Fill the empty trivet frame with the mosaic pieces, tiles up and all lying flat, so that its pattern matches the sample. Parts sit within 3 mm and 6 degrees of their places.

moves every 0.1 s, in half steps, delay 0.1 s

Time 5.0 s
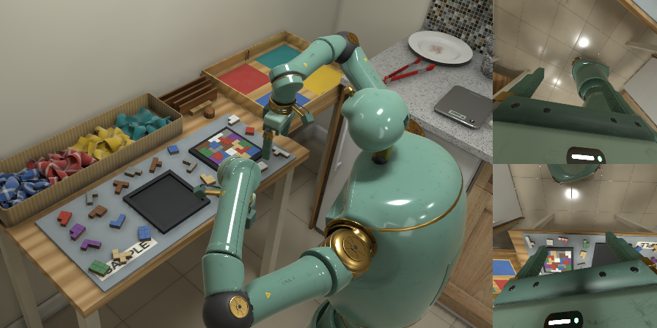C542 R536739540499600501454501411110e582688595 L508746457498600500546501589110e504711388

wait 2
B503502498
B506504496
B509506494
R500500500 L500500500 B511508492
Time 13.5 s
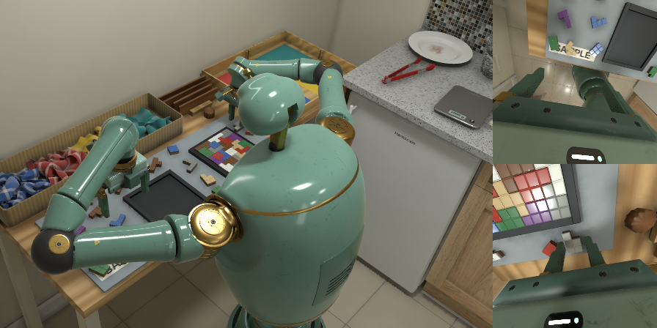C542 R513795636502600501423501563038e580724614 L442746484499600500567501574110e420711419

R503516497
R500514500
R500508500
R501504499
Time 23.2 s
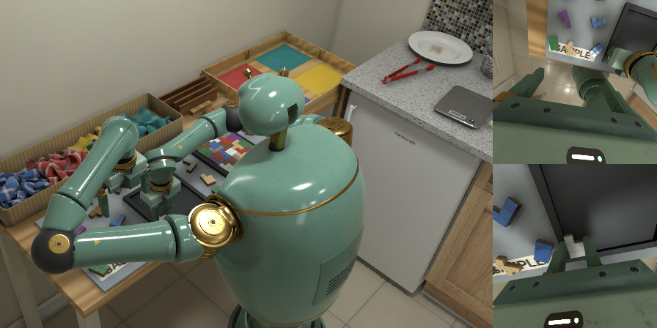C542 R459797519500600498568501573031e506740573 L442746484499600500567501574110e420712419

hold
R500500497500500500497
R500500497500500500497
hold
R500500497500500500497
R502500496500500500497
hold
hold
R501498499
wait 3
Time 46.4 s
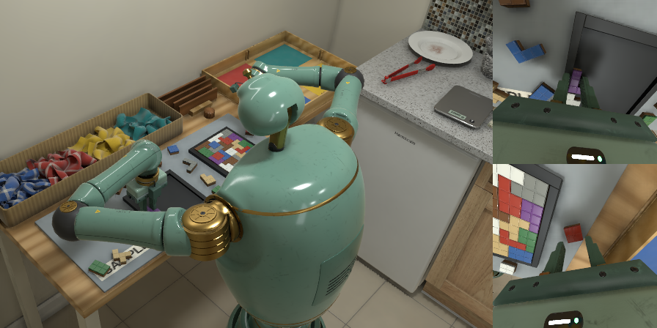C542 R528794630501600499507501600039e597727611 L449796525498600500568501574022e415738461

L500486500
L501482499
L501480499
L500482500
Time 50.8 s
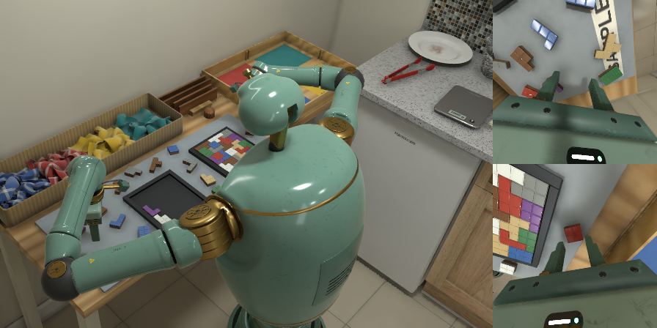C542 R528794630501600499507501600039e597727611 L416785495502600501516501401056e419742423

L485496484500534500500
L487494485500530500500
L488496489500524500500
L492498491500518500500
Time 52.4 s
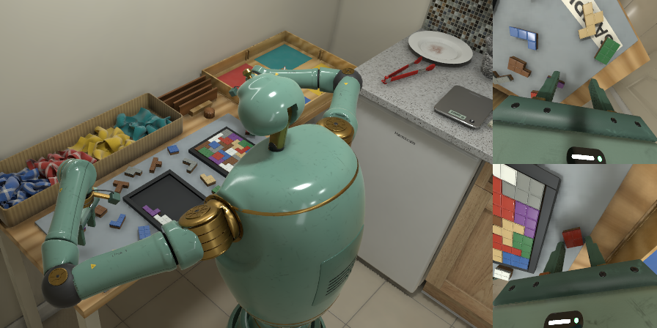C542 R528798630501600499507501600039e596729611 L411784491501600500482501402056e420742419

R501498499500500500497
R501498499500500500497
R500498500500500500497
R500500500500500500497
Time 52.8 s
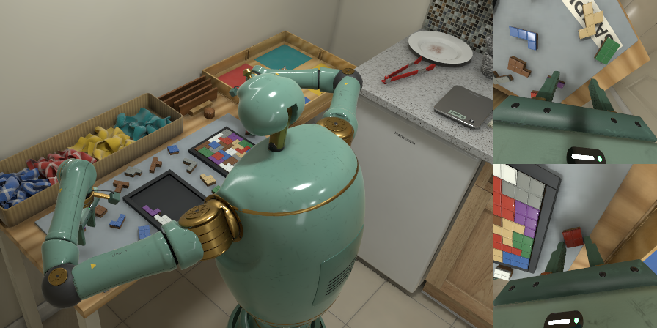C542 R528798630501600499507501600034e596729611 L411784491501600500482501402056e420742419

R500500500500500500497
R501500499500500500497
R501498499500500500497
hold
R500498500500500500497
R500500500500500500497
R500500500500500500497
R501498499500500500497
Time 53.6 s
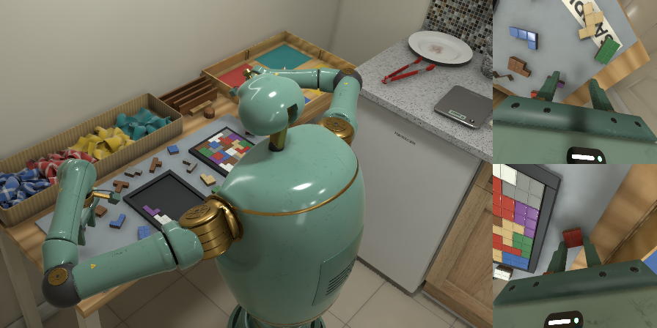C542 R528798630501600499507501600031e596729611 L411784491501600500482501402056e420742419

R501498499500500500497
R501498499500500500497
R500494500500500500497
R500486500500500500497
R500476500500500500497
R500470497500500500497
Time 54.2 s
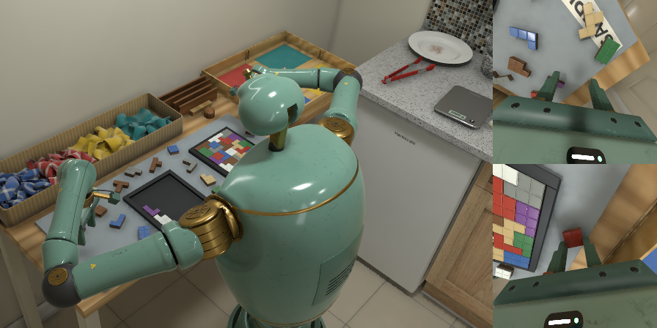C542 R528796630502600499507501600031e596728611 L411784491501600500482501402056e420742419

R492472488500498500497
R482476474500494500497
R468478456500488500497
R458480444500484500497
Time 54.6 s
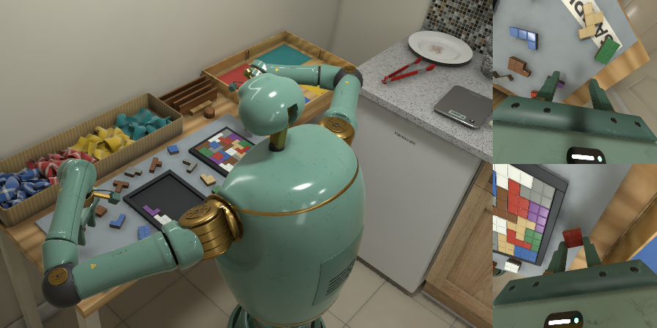C542 R526791628501600499505501600031e596727612 L411784491501600500482501402056e420742419

R451486434500482500497e460488509
R449492428500482500497
R446494425500480500497
R445496426499480501497
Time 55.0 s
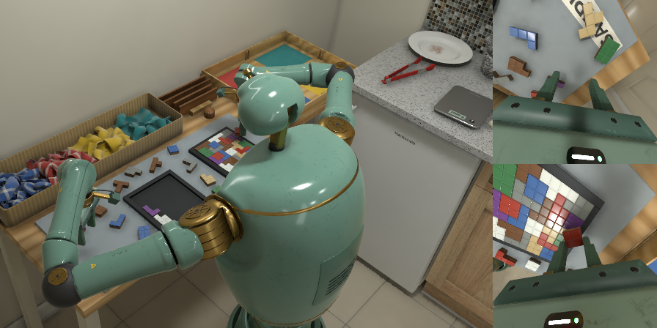C542 R516788615502600500493500600031e588725613 L411784491501600500482501402056e420741419

R443498425499480501497
R443500425499480501500
R442500423500480500497
R443498425500480500497
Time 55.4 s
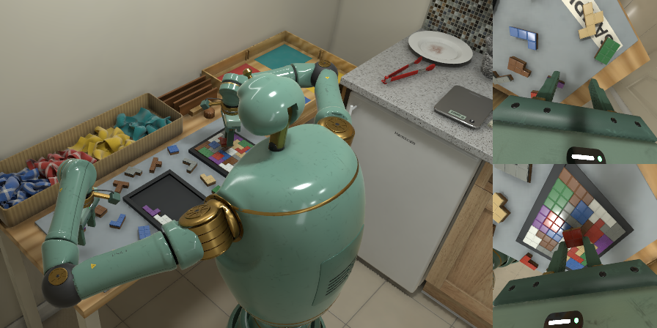C542 R505788599502600500478501598031e574725615 L411784491501600500482501402056e420742419

R443498425500480500497
R445498426499480501497
R443498425499480501500
R442496426499480501500
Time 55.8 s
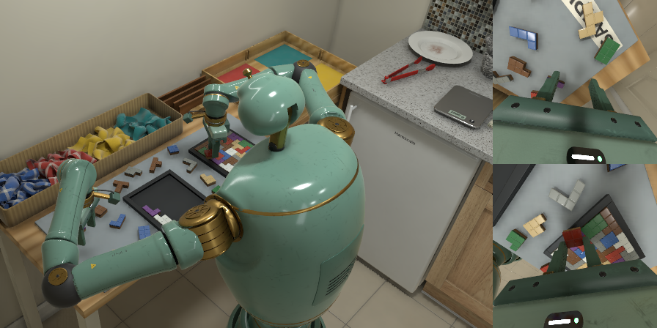C542 R491788582502600500463501593031e553725612 L411784491501600500482501402056e420742419

R442496426500480500500
R442498426500480500500
R443498425499480501500
R443498425500480503500
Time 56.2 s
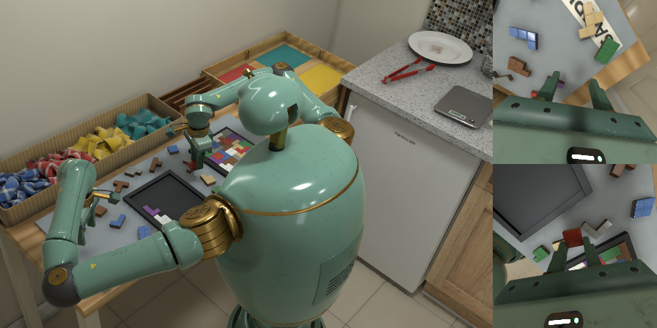C542 R478788566503600500449501586031e536725605 L411784491501600500482501402056e420742419

R446500425500480503500
R446502425500480500500
R446502425500480500500
R446500425500482503500
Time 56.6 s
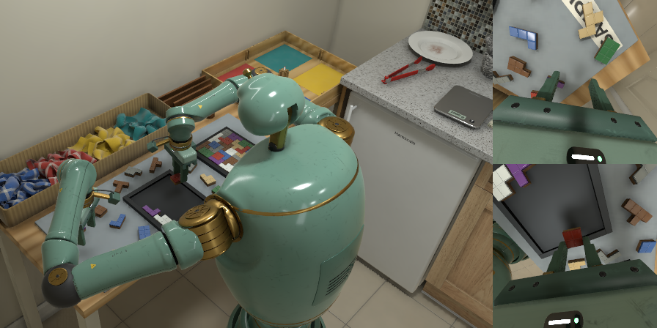C542 R468788553502600500439501579031e524725597 L411784491501600500482501402056e420742419

R450504429500482503500
R455508438499484501500
R466512453499488501500
R476512468500490503500
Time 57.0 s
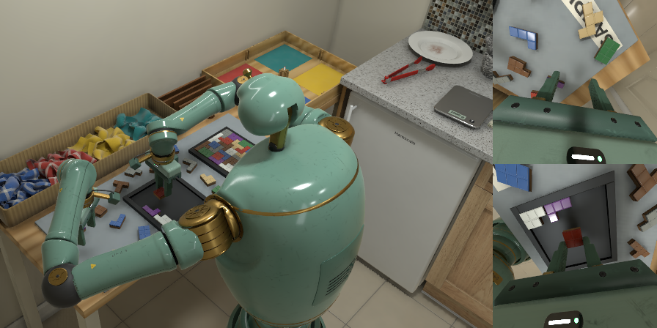C542 R458789538502600501429501571031e512725584 L411784491501600500482501402056e420742419

R488512484
R496510496
R500508500
R501506501
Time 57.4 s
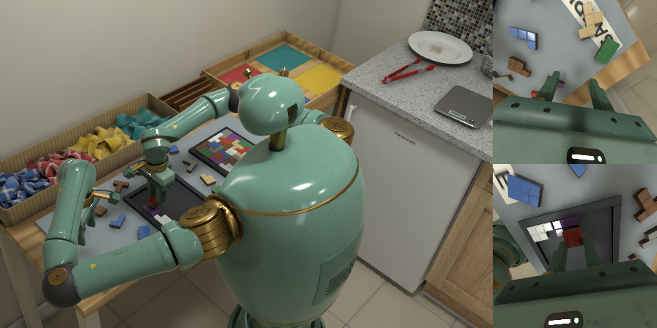C542 R454792534501600501426500567031e509727580 L411784491501600500482501402056e420742419

hold
hold
hold
R500502500
R500504500
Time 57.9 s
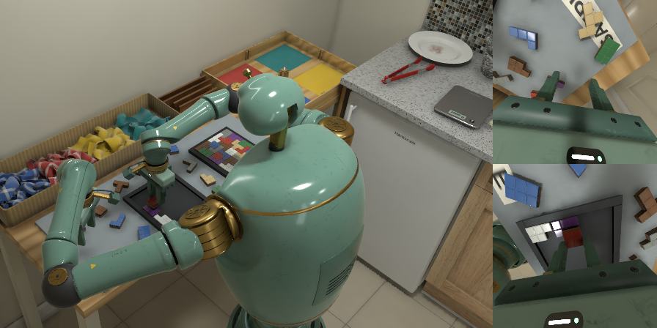C542 R454793534501600501426500567031e509728580 L411784491502600500482501402056e420742419

R501506499
R501508499
R500510497
R500510497
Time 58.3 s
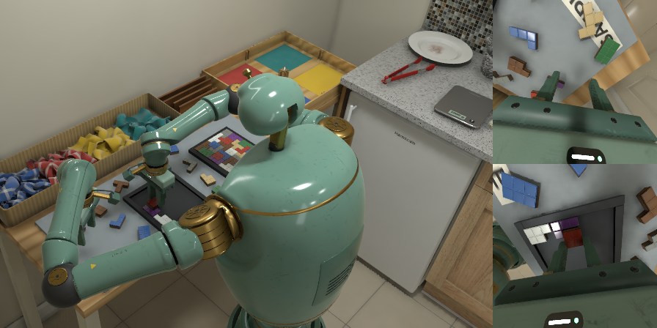C542 R454794534501600501426500567031e509728580 L411784491502600500482501402056e420742419

R500508497
R500506497
R500504497
R500504500
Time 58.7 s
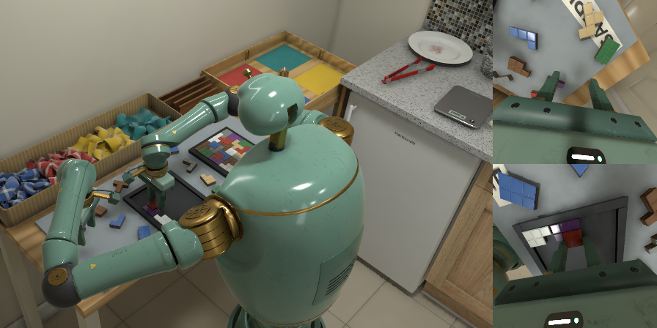C542 R454796533501600501426500567031e508730579 L411784491502600500482501402056e420742419

hold
hold
hold
hold
R501500499500500500515
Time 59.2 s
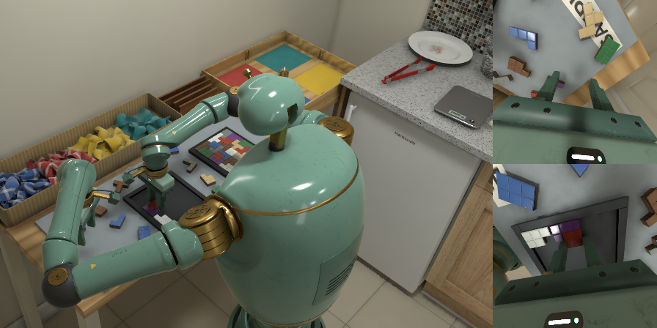C542 R454797533501600501426500567031e508730579 L411784491502600500482501402056e420742419

R501500499500500500508
R500498500500500500497
R500498500
R500498500500500500497
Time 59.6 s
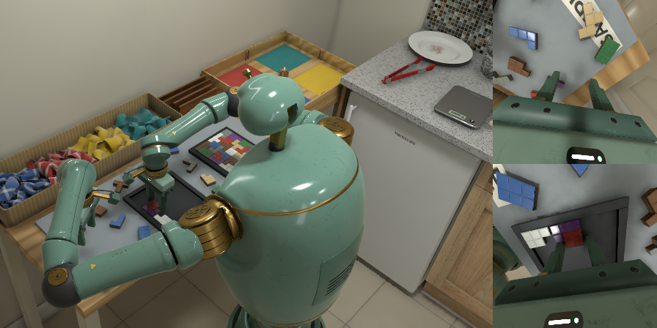C542 R454797533501600501426500567042e508730579 L411784491502600500482501402056e420742419

hold
R501498499
R501494499
R501488499
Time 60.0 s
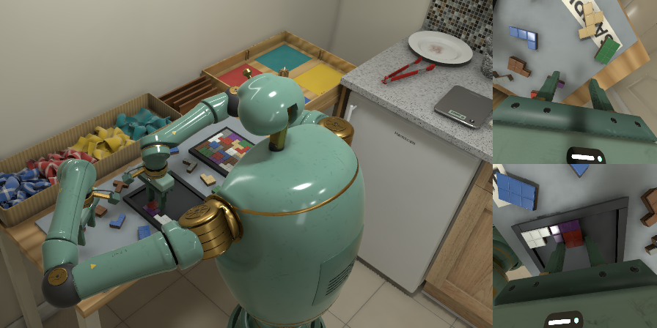C542 R454797533501600501426501567039e508730579 L411784491502600500482501402056e420742419

R500480500
R500478500
R501480501
R503488500
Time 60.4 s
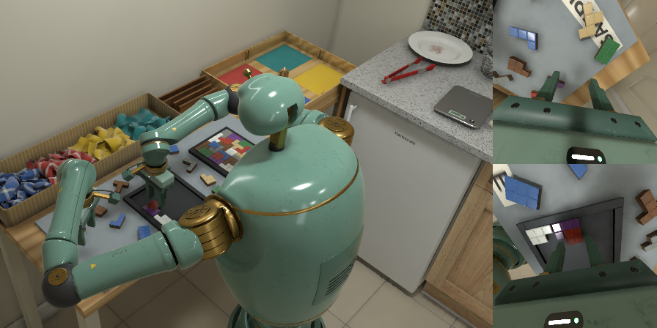C542 R454792533501600501426500567039e508727579 L411784491502600500482501402056e420742419

hold
R501498499
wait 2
R511498512500504500533
R521496527500508500500
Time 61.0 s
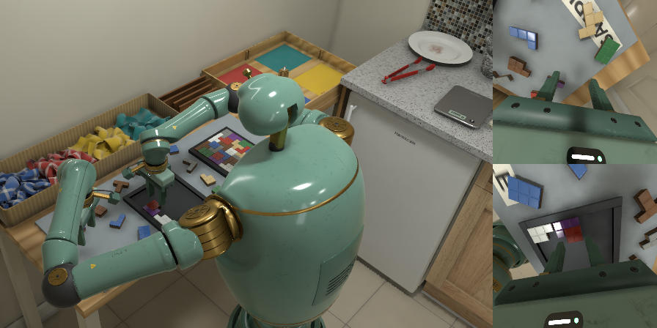C542 R454792533501600501426501568041e509727580 L411784491502600500482501402056e420742419

R533496546500514500500
R542494559500518500500
R551492569500520500500e556502563
R557490575499522499500
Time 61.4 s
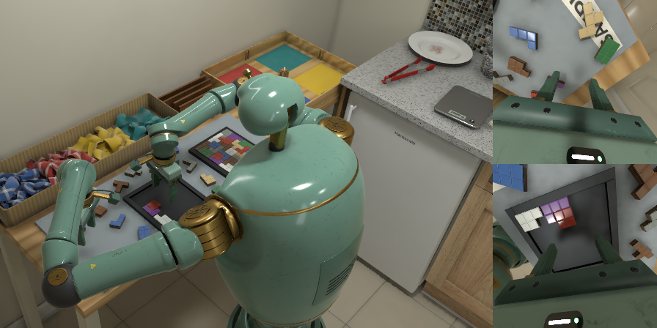C542 R461791543501600500434500575072e518727591 L411784491502600501482501402056e420741419

R558490580500524497500
R558490580501524499500
R558490580501524499500
R559490578500524500500
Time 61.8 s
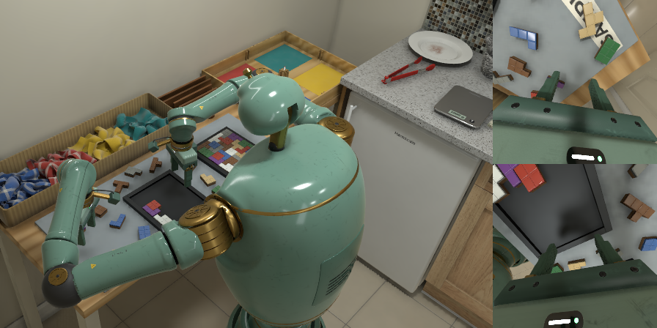C542 R473789560501600500448500585072e533725603 L411784491502600501482501402056e420741419

R558492577499524499500
R557492578500524497500
R557492578501524499500
R557490578500524500500
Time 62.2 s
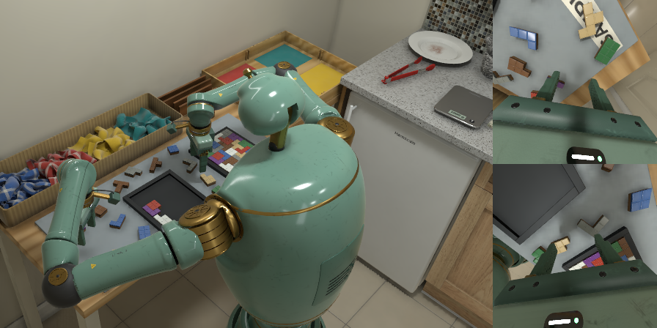C542 R484788574501600500461501592072e546725610 L411784491502600501482501402056e420741419

R555490577500524500500
R555488577501524499500
R555488577501524499500
R557490578501524499500
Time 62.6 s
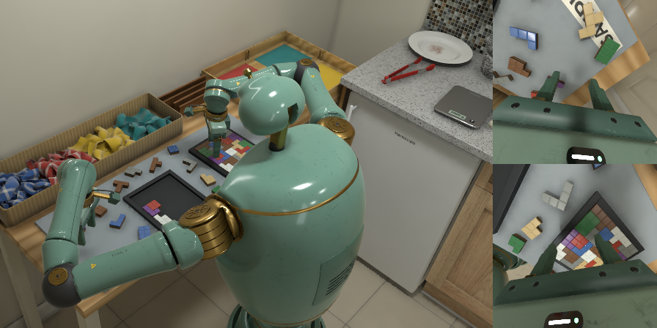C542 R495786590501600500478501598072e563723614 L411784491502600501482501402056e420741419

R557492578500524500500
R555490577500522500500
R551490569500522497500
R545492562500520497500
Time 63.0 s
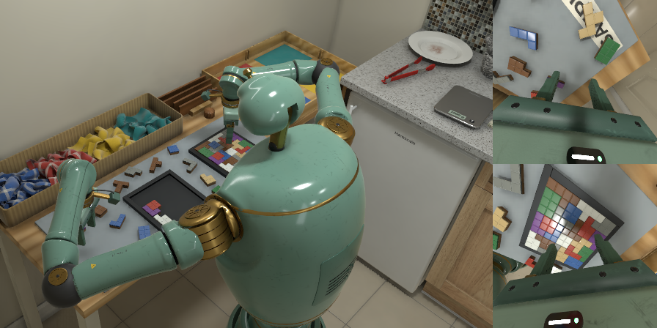C542 R507784607500600499495501600072e579723614 L411784491502600501482501402056e420741419

R536494549500516500500
R525494534500510500500
R513496518501506499500
R504498507
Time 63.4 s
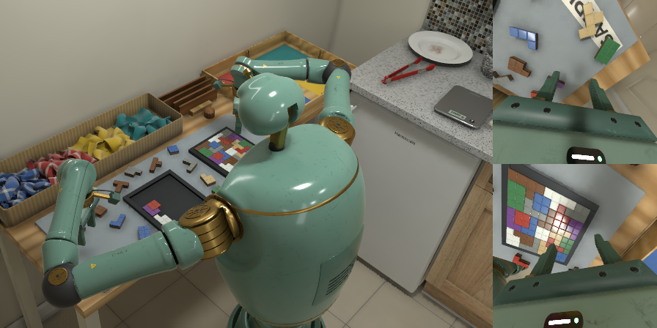C542 R515782617501600498507502600072e587723614 L411784491501600500482501402056e420741419

hold
hold
L509502510
L517508522
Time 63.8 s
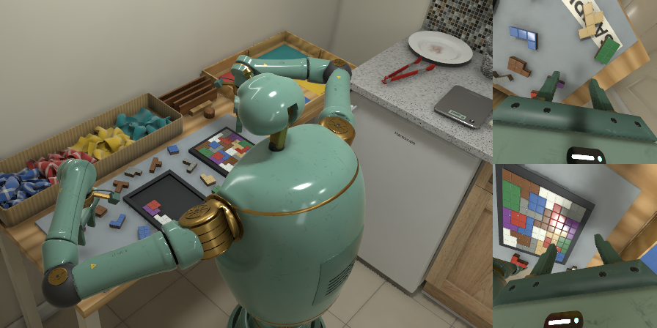C542 R515782618502600499508501600072e587722614 L411784491501600500482501402056e420741419

L529514538
L537516550
L543518560
L547520565
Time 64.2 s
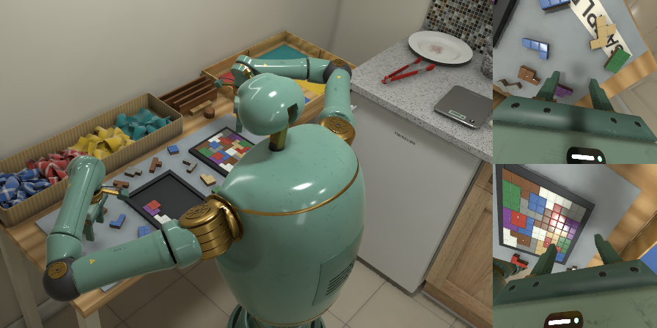C542 R515782618502600499508501600072e587722614 L416787498502600500482501402056e419744426

L546520563
L541516557
L533510546
L524506532e502516536
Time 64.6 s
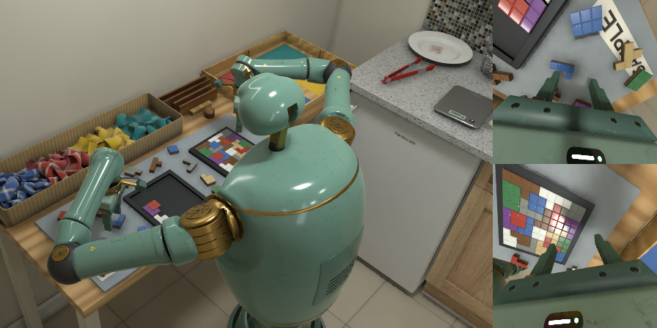C542 R515782618502600499508501600072e587722614 L426791511502600500482500402056e417749440

L513508518
L505510506
L500508500
L499504499
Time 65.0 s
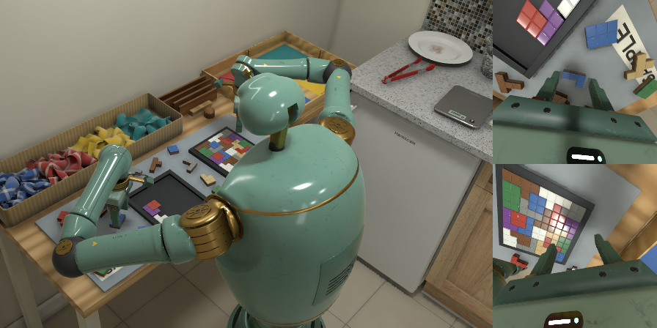C542 R515782618502600499508501600072e587722614 L429793516501600500482501402056e418752445

hold
hold
L501500499
hold
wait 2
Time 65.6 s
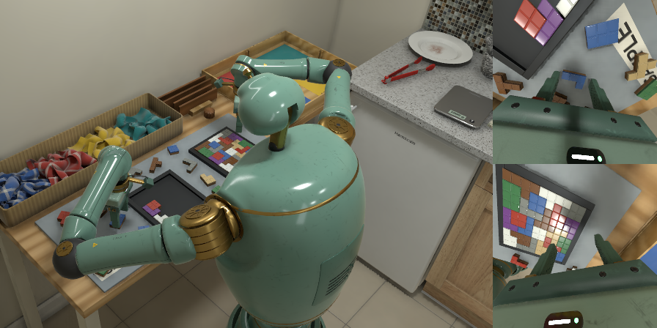C542 R515782618502600499508501600072e587722614 L429794516502600500482501402056e418752445

hold
L501498499
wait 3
L501504501500502500500
L501510504
L500512503500502500500
L500512500
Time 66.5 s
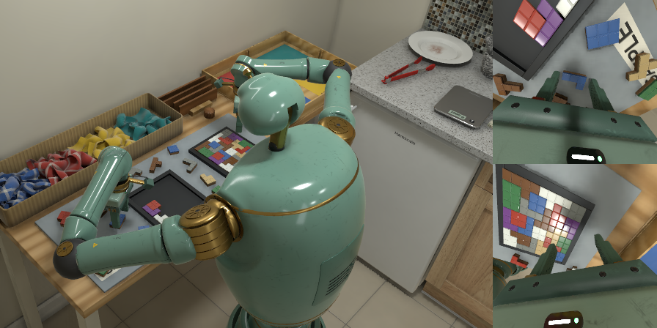C542 R515782618502600499508501600072e587722614 L429795516502600500481501402056e418753445

L501510499
L501506499
L500502500
hold
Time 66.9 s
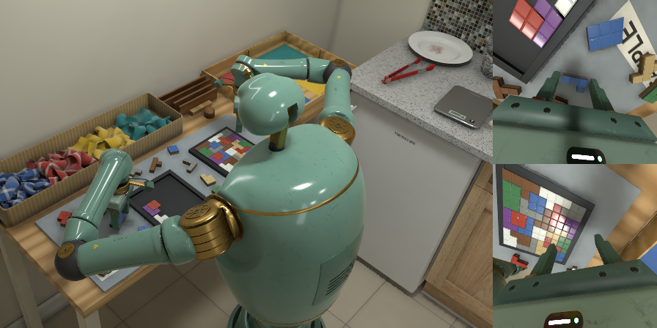C542 R515782618502600499508501600072e587722614 L429797516502600500480501402056e419754445

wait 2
L501502499500500500497
L501502499500500500497
L501502499500500500497
L500500500500500500497
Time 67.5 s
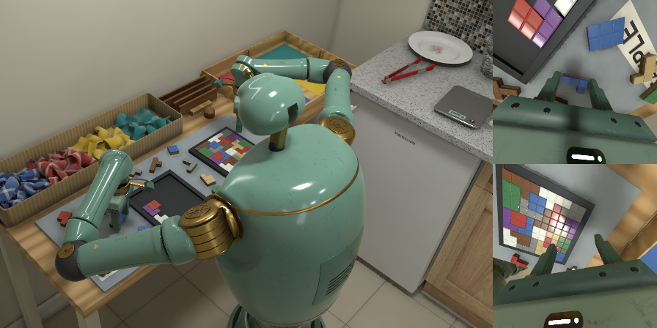C542 R515782618502600499508501600072e587722614 L429797516502600500480501402052e419754445

L500500500500500500497
L500498500501500501497
L501498499501500501497
L501498499500500500497
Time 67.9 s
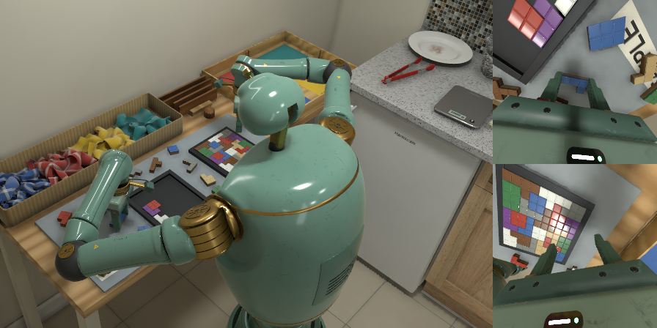C542 R515782618502600499508501600072e587722614 L429797516501600501480501402047e419755445

hold
L500500500500500500497
L500498500500500500497
L501492499500500500497
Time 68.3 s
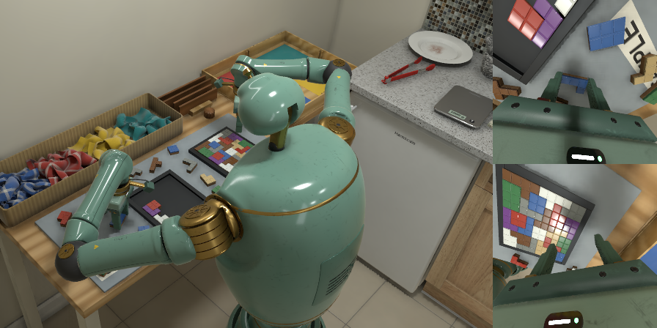C542 R515782618502600499508501600072e587722614 L429798516501600501480501402047e419754445

L501484499500500500497
L501476499500500500497
L501472499500498500497
L507472502500494500497
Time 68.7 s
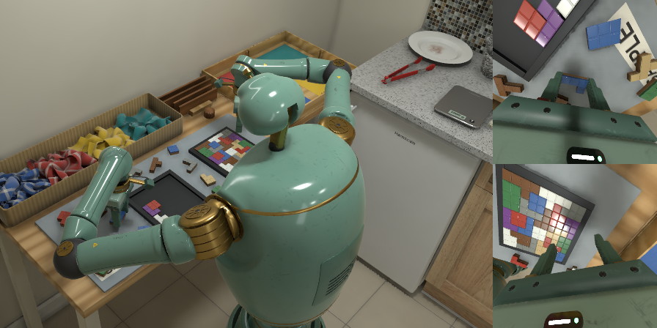C542 R515782618502600499508501600072e587722614 L429794516501600501481501402047e418753445

L514474506500488500497
L520476514500480500497
L526478517500472500497
L531482520500466500500
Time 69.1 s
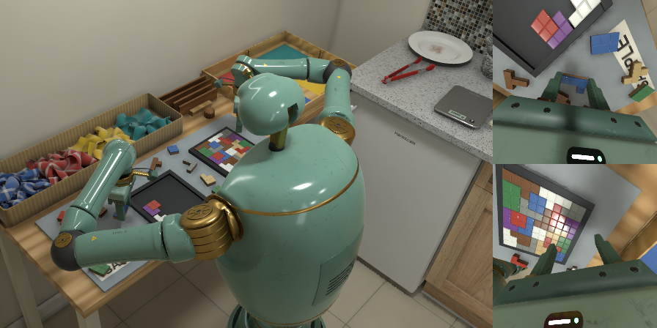C542 R515782618502600499508501600072e587722614 L432789518501600501492501400047e417748448

L537488523500464500497
L538496525500462500500
L538498525501462499500
L537500523501462499500
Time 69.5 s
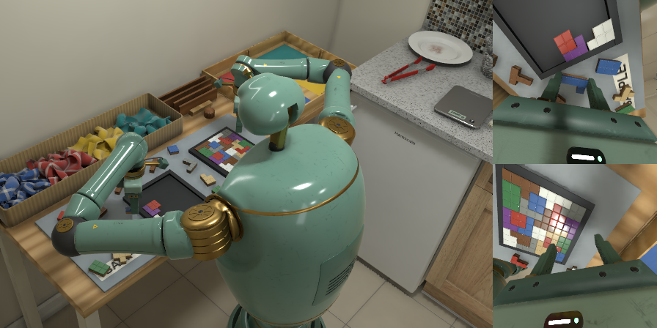C542 R515782618502600499508501600072e587722614 L439787523501600501519501402047e416744455

L536500522500462500500
L536498522500462500500e504494537
L536498522500462500497
L537500523501464499497
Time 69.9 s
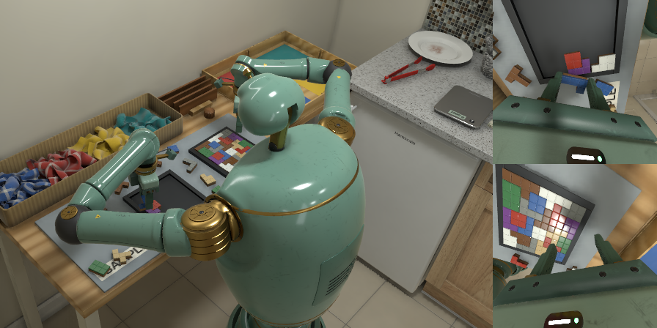C542 R515782618502600499508501600072e587723614 L448787528500600501548501412047e416742464

L538502525501464499500
L536506522500466500500
L530510519500468500500
L523510514500476500500
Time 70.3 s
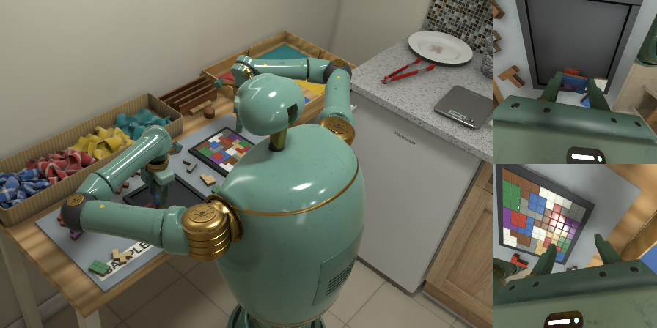C542 R515782618502600499508501600072e587722614 L454788532500600501566501425047e418740470

L518510511501482499500
L511510506
L504512502
L500510500500500500500
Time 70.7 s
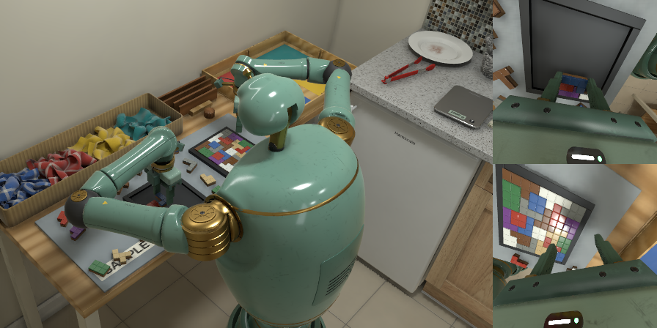C542 R515782618502600499508501600072e587723614 L457791534500600502574501433047e419741473

L499506499
hold
L500500500500500500497
L501500499500500500497
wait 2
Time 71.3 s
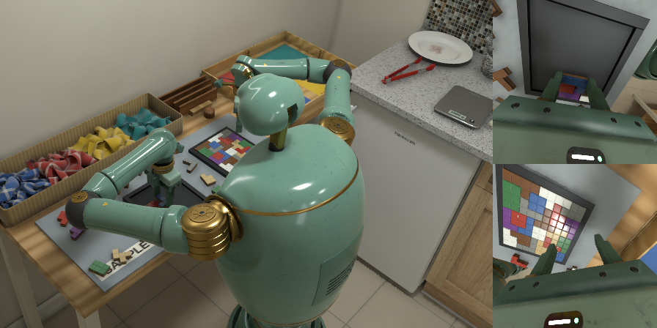C542 R515782618502600499508501600072e587723614 L457792534501600502574501433047e419742473

L500498500
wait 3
L500500500
L500504500
L500506500
L499506499
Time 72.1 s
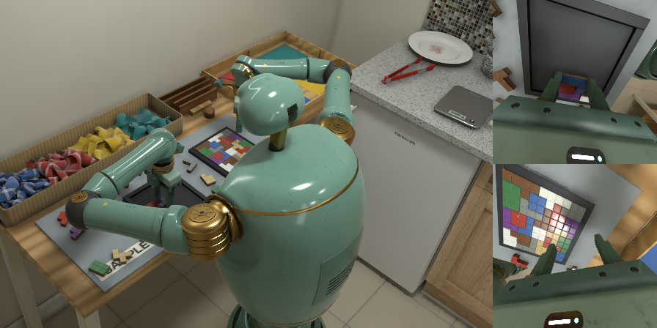C542 R515782618502600499508501600072e587723614 L457792534501600502574501433047e419742473

L499508499
L499510499
L499510499
L499508499
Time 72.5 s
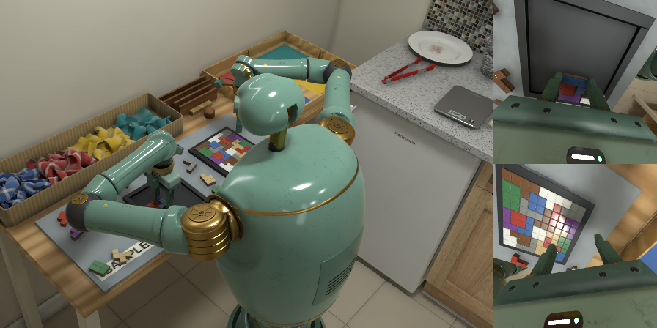C542 R515782618502600499508501600072e587723614 L457794534501600502574501433047e419744473

L499504499
L500502500
L500502500
hold
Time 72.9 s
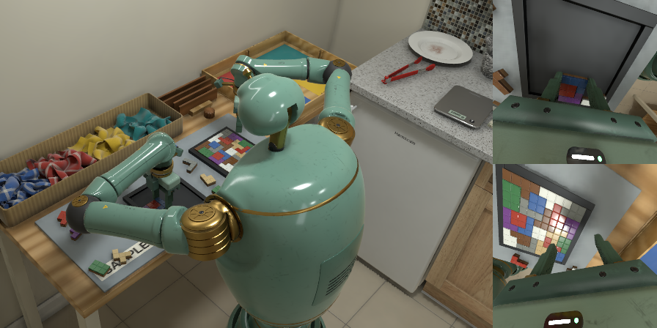C542 R515782618502600499508501600072e587723614 L456796534501600502574501433047e420745473

hold
hold
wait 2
L501498499500500500514
L501498499500500500507
